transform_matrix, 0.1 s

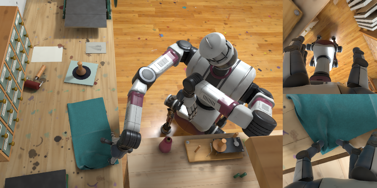R 858 -175 28, 18 -29 -94, -86 -50 -1, 32, tips 0 -25 145, 23 103 129, 0 24 146, -23 103 129. L 458 -50 106, 0 0 -100, 0 -100 0, 126, tips 0 76 145, 23 -74 147, 0 -74 147, -23 -74 147. Camera 1161 106 1189, -48 -28 -83, -62 78 10
right matrix: 0.470 -0.865 0.178 0.858 -0.814 -0.502 -0.292 -0.175 0.342 -0.008 -0.940 0.028; gripper: 0.032; thumb: 0.000 -0.025 0.145; index: 0.023 0.103 0.129; middle: 0.000 0.024 0.146; ring: -0.023 0.103 0.129
left matrix: 1.000 0.003 0.000 0.458 0.003 -1.000 -0.002 -0.050 0.000 0.002 -1.000 0.106; gripper: 0.126; thumb: 0.000 0.076 0.145; index: 0.023 -0.074 0.147; middle: 0.000 -0.074 0.147; ring: -0.023 -0.074 0.147

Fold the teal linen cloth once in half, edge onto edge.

right matrix: 0.471 -0.864 0.177 0.857 -0.814 -0.503 -0.291 -0.177 0.341 -0.007 -0.940 0.021; thumb: 0.000 -0.026 0.145; index: 0.023 0.102 0.129; middle: 0.000 0.024 0.147
left matrix: 1.000 0.003 -0.001 0.458 0.003 -1.000 -0.001 -0.050 -0.001 0.001 -1.000 0.106
